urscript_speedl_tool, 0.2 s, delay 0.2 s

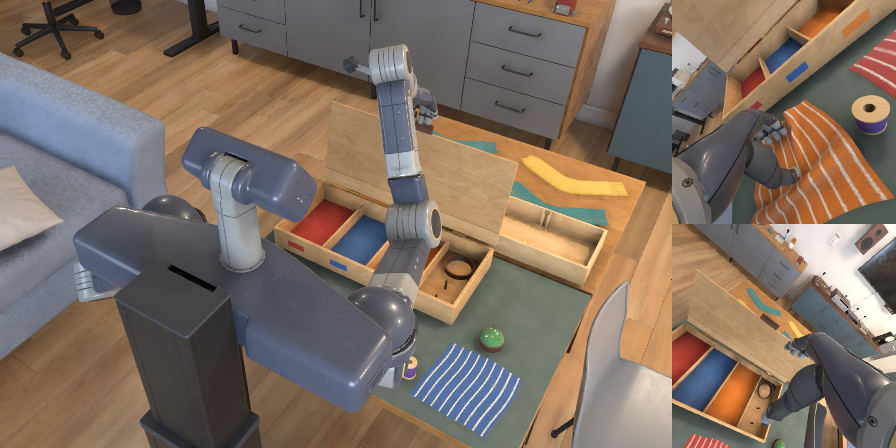R 147 784 1198, 0 100 0, 53 0 85, 96, tips 15 -12 123, 21 106 124, 4 106 125, -13 107 122, -28 104 102. L -140 1192 1122, 1 100 1, -54 1 -84, 55, tips 15 -14 124, 21 -85 126, 4 -84 125, -12 -83 121, -27 -85 109. Base. Camera 1207, 0 66 75, 100 0 0

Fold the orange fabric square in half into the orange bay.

speedl(in_tool([0.000, 0.002, 0.001, 0.00, 0.00, 0.00]), a=5) # right
rq_move(0) # right
set_thumb([0.000, 0.000, 0.000]) # right
set_index([0.000, 0.000, 0.000]) # right
set_middle([0.000, 0.000, 0.000]) # right
set_ring([0.000, 0.000, 0.000]) # right
set_little([0.000, 0.000, 0.000]) # right
speedl(in_tool([-0.001, 0.000, 0.003, 0.00, 0.00, 0.00]), a=5) # left
rq_move(160) # left
set_thumb([0.004, -0.014, -0.002]) # left
set_index([0.000, 0.014, 0.000]) # left
set_middle([0.000, 0.016, 0.000]) # left
set_ring([0.000, 0.016, 0.000]) # left
set_little([0.000, 0.015, 0.000]) # left
set_base([0.000, 0.000, 0.00])
